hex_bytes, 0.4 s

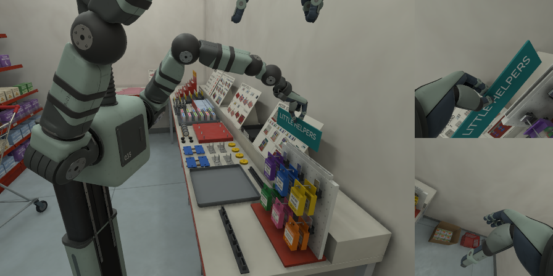R 90 -31 373, 0 100 0, 96 0 -28, 81, tips 13 -10 103, 18 89 104, 3 89 105, -11 90 102. L 330 276 852, 12 99 8, -98 13 -17, 0, tips 13 -32 104, 20 -45 105, 6 -43 105, -8 -36 47. Base. Camera 1523, 0 38 93, 100 0 0

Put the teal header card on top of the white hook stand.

800800800800800800000800800800800800800800800800800800800B957F18877EF7D2803FFF800800800800800800800800800800800800800800800
